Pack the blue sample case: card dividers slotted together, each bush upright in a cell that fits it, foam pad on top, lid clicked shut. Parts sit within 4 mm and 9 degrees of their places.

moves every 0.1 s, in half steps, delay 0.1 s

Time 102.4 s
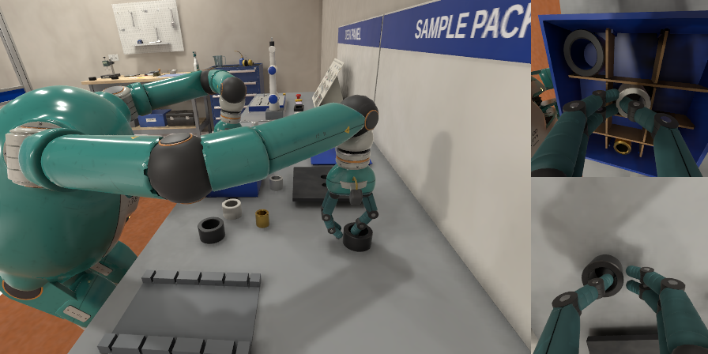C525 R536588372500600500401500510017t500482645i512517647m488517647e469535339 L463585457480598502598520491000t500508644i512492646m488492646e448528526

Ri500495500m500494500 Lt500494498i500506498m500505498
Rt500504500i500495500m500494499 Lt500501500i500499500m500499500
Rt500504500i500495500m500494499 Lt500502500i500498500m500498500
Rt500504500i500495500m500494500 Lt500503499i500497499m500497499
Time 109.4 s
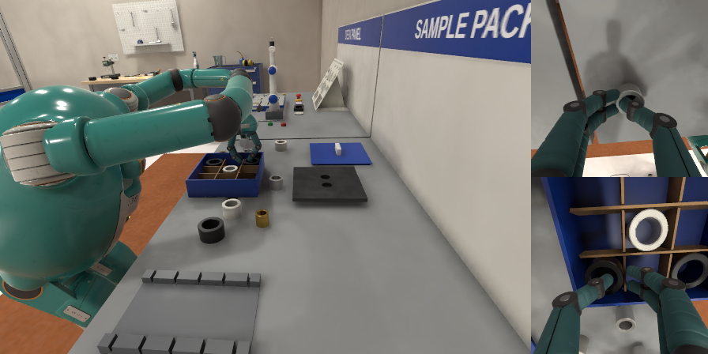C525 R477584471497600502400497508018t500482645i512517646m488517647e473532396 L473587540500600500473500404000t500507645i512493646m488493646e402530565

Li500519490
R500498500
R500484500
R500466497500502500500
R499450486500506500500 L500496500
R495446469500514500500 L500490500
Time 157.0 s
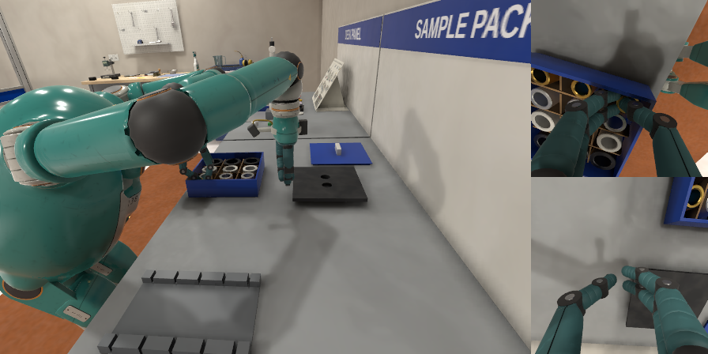C525 R508570401500600500496500600007t500487645i512511647m488511647e467521340 L448585435513599504402513488000t500507645i512494646m488494646e454526506

Lt500502500i500498500m500497500
Lt500501499i500498499
hold
hold
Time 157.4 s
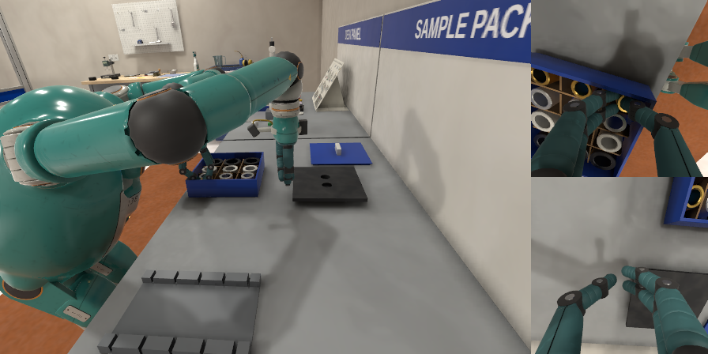C525 R508570402500600500496500600007t500487645i512511647m488511647e467521340 L448585435513599504402513488002t500510645i512492646m488491646e454526506

hold
hold
hold
L500490500
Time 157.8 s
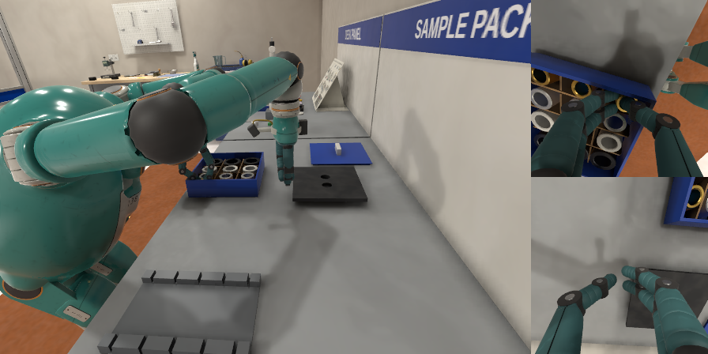C525 R508570402500600500496500600007t500487645i512511647m488511647e467521340 L448585435513599504402513488003t500510645i512491646m488490646e454526506

L500474500
L500456500
L500444500t500501500i500499500
L500448500m500499500
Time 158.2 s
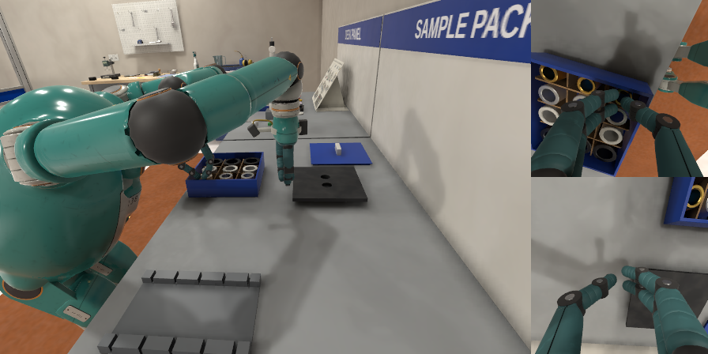C525 R508570401500600500496500600007t500487645i512511647m488511647e467521340 L448579435513599504402513488003t500510645i512491646m488491646e454523506

L498460499t500502501i500498501
L498476499
hold
Lm500499500
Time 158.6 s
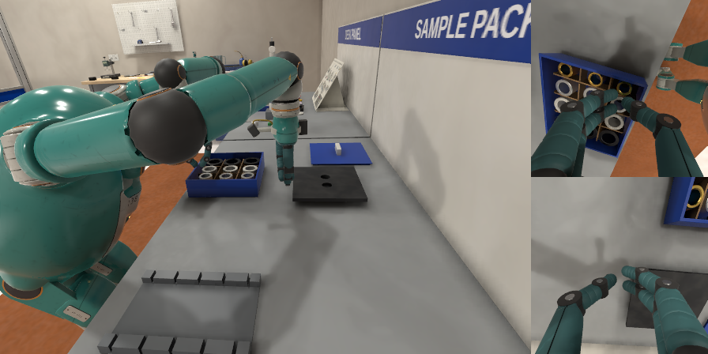C525 R508570401500600500496500600007t500487645i512511647m488511647e467521340 L448570435513599504402513488006t500512646i512489647m488490646e453518506

hold
hold
hold
L510500522500500503500
L521500546
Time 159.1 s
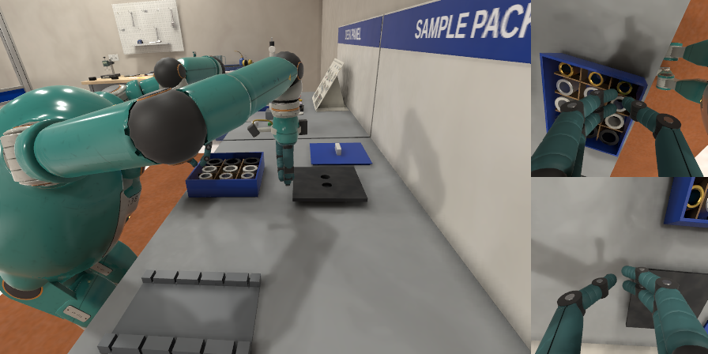C525 R508570401500600500496500600007t500487645i512511647m488511647e467521340 L448570435513599504402513488006t500512646i512489647m488489646e453518506

L533502575498500506500e476512582
L542502593496500507500e465518601
L546502604497500510500e456520602
L546504607497500510500e449520598
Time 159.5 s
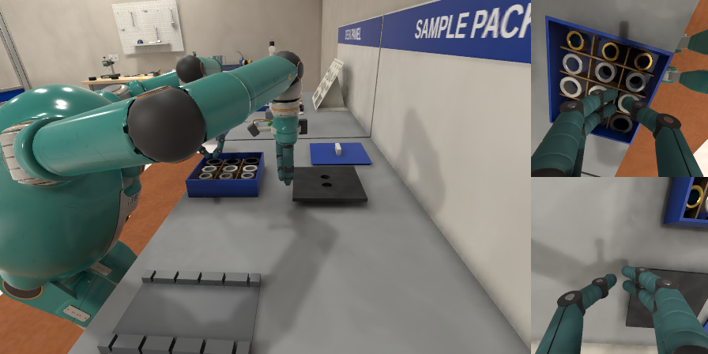C525 R508570402500600500496500600007t500487645i512511647m488511647e467521339 L457571455506600502401507488006t500512646i512489647m488489646e445522527

R500500500 L546502601498500509500e449514582
L539500590499500507500
L527502567499500504500
L519502542500500503500
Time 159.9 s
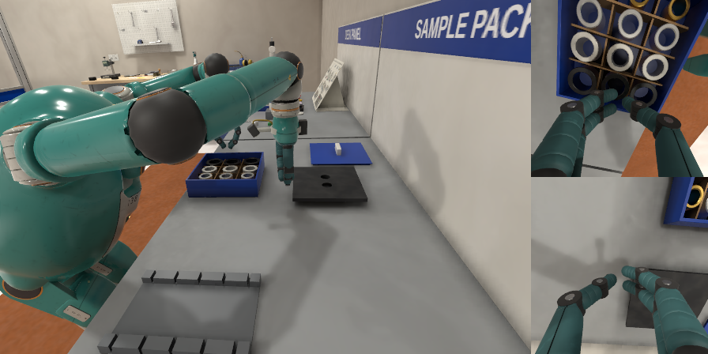C525 R508570402500600500496500600007t500487645i512511647m488511647e467521340 L465571474501600500401501488006t500512646i512489647m488489646e436525542

L510500519
L503500505500500500500
hold
hold
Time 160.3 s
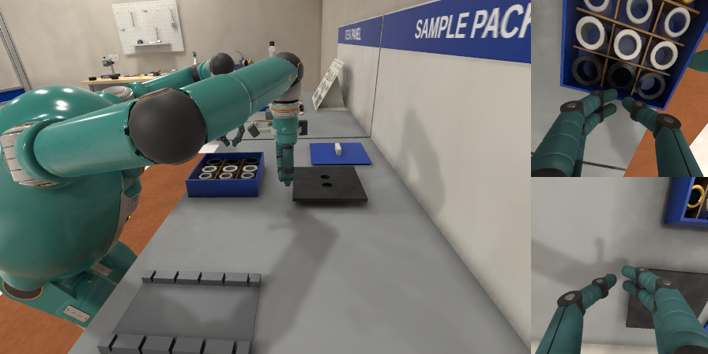C525 R508570402500600500496500600007t500487645i512511647m488511647e467521340 L466571477500600500401500488006t500512646i512489647m488489646e435526543

hold
L519502495501500493500t500508500i500491500m500492500
L542506491502500486500t500517500i500483500m500483500
L558510486502500479500t500523500i500477500m500476501
L565510484504500477500t500526500i500474500m500473501
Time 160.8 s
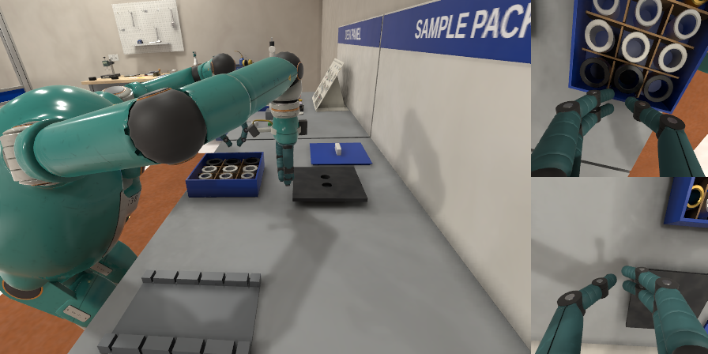C525 R508570402500600500496500600007t500487645i512511647m488511647e467521340 L472572475507600500401507488029t500524646i512478647m488478646e437526541

L553508487504500480500t500526500i500473500m500473500
L536506491502500486500t500525499i500472499m500473499
L518502497499500492500t500524499i500477499m500475499
Li500483499
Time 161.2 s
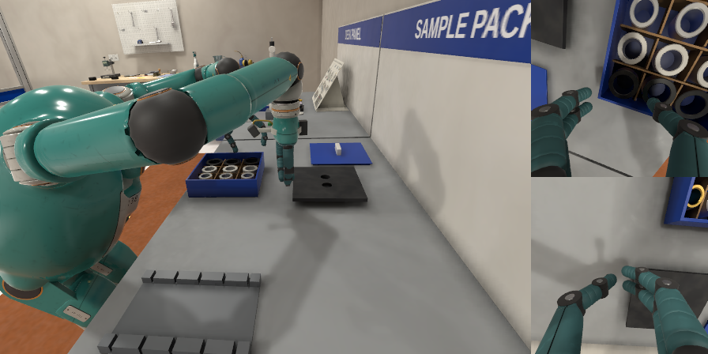C525 R508570402500600500496500600007t500487645i512511647m488511647e467521340 L483574473520598502403520488094t500556646i512445647m488445647e439527538

Lt500509500
Lt500505500
hold
Lt500501500
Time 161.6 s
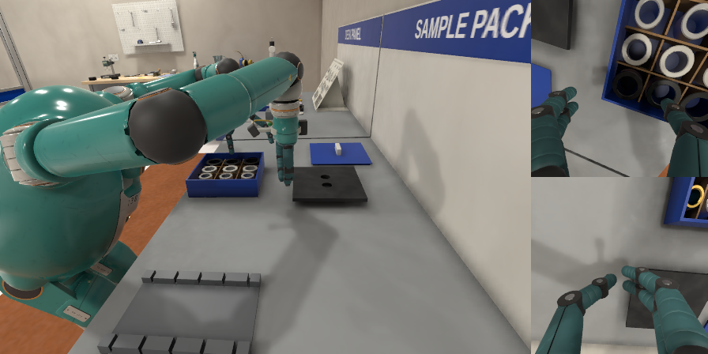C525 R508570402500600500496500600007t500487645i512511647m488511647e467521340 L483573473521598502403521488119t500569646i512433646m488433647e439527539

Lt500499500
hold
L500504500
L498520499
L498538499
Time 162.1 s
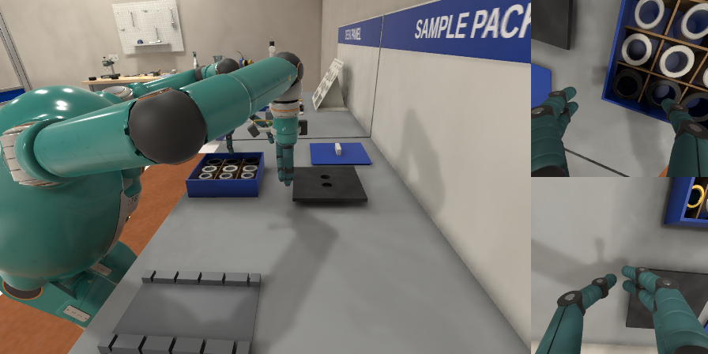C525 R508570402500600500496500600007t500487645i512511647m488511647e467521340 L483574473521598502403521488120t500569646i512433646m488433647e439528539

L500542500
L500536500
L500530500
L500528503
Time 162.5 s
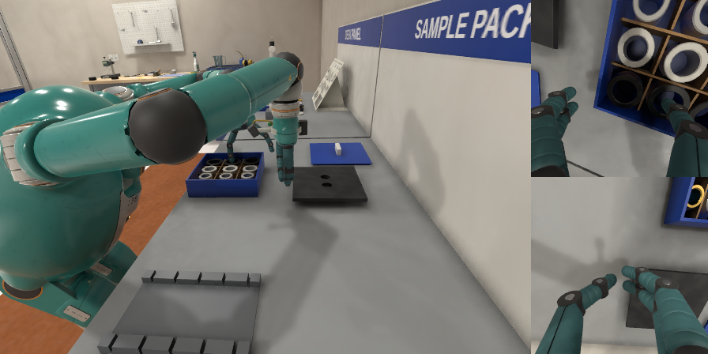C525 R508570402500600500496500600007t500487645i512511647m488511647e467521340 L483582473521598502403521488120t500569646i512433646m488433647e439532539

L502518504
L506506505
L508498506
L506498508
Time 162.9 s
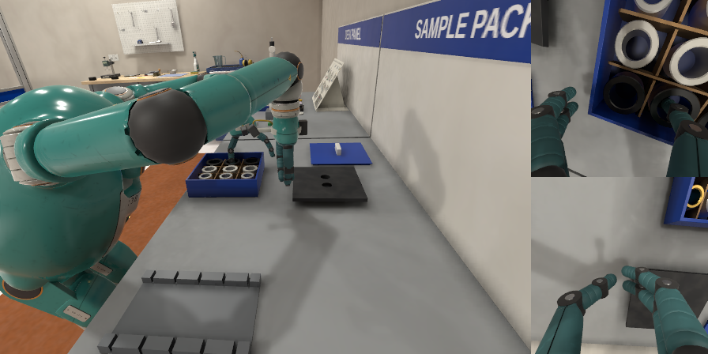C525 R508570402500600500496500600007t500487645i512511647m488511647e467521340 L484586474521598502403521488120t500569646i512433646m488433647e439534540

L508500506
L506500505
L506500505
L505500507
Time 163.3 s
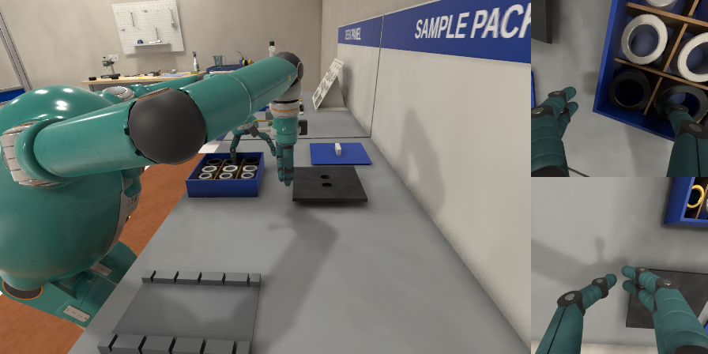C525 R508570402500600500496500600007t500487645i512511647m488511647e467521340 L485585475521598502403521488120t500569646i512433646m488433647e439534540

hold
L502498501
L498488499
L498476496e501480496
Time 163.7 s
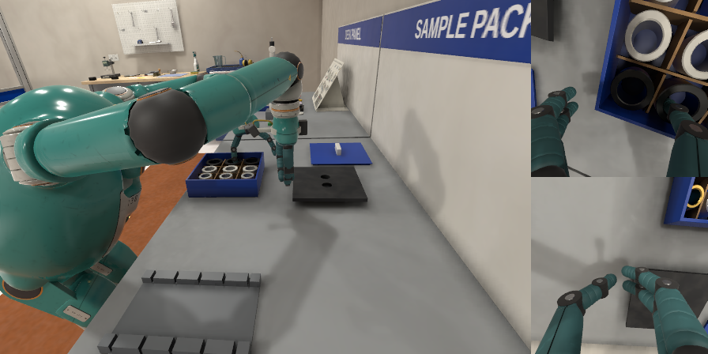C525 R508570402500600500496500600007t500487645i512511647m488511647e467521340 L486585476521598502403521488120t500569646i512433646m488433647e438533540

L498460496
L498450499
L500456500
L502470501
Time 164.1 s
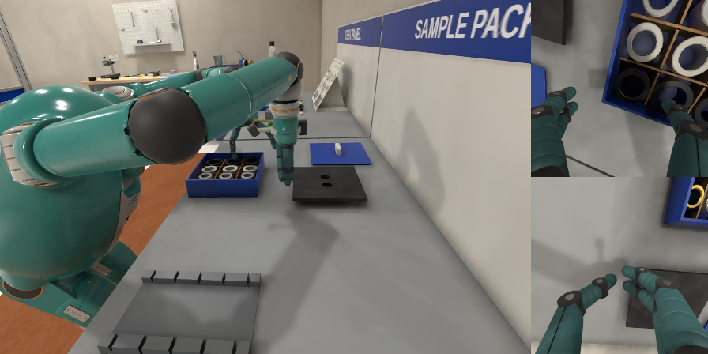C525 R508570402500600500496500600007t500487645i512511647m488511647e467521340 L485578475521598502403521488120t500569646i512433646m488433647e438529540

L500484500
hold
hold
hold
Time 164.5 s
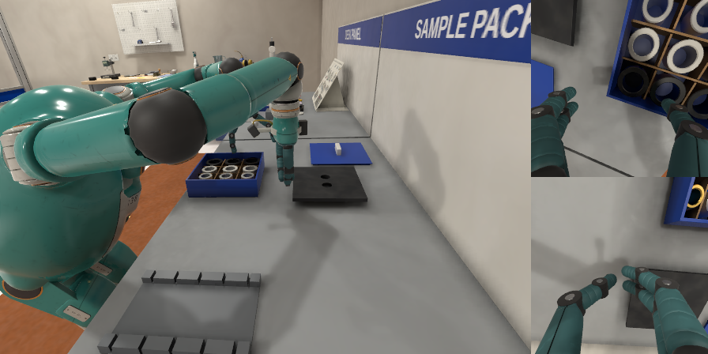C525 R508570402500600500496500600007t500487645i512511647m488511647e467521340 L485573475521598502403521488120t500569646i512433646m488433647e438527539

hold
R506502521 L514498520500498503500
R511504546 L531496541499494507500
R519506574 L548496567498490512500
R525510592 L558494583497490513500
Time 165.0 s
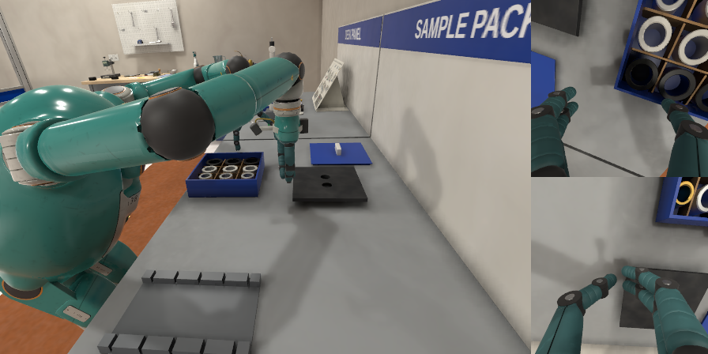C525 R510571410500600500496500600007t500487645i512511647m488511647e470522348 L491573483516599502403516484120t500569646i512433646m488433647e437527541

R529512603e526504600 L566492592497488513500
R529512605e521502612 L569492595497486513500
R528510600 L564492588497488513500
R525508589 L556492579498490512500
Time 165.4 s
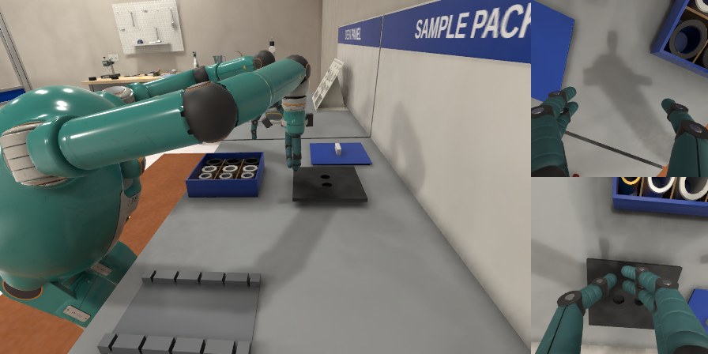C525 R516574433499600500496500600007t500487645i512511647m488511647e475523371 L505571503505600500403505475120t500569646i512433646m488433647e439528539

R517506564 L542494559501492508500
R509504542 L529496537502494504500
R505502519 L514498517
R502500507
